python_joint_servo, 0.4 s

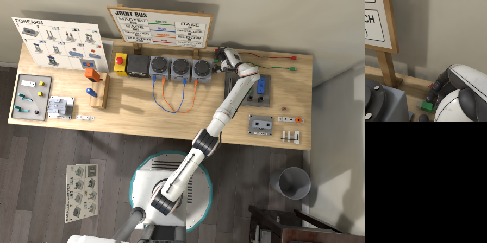R joints 32 61 45 29 72 -59, 822 -236 799, 1 53 -85, 100 -3 -1, 13, tips 24 42 155, 25 91 157, 8 61 105, -14 57 94, -30 56 84. Torso joints 357. Base. Camera 273 -74 2205, 14 1 -99, 5 -100 0
arm.servo_j([0.553, 1.061, 0.784, 0.511, 1.259, -1.029])
arm.gripper.move(0.013)
arm.move_thumb(0.024, 0.042, 0.155)
arm.move_index(0.025, 0.091, 0.157)
arm.move_middle(0.008, 0.061, 0.105)
arm.move_ring(-0.014, 0.057, 0.094)
arm.move_little(-0.030, 0.056, 0.084)
torso.move(0.357)
base.move(0.000, 0.000, 0.000)

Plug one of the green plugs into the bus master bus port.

arm.gripper.move(0.006)
arm.move_thumb(0.025, 0.046, 0.155)
arm.move_index(0.025, 0.084, 0.157)
arm.move_middle(0.009, 0.062, 0.105)
arm.move_little(-0.030, 0.056, 0.083)
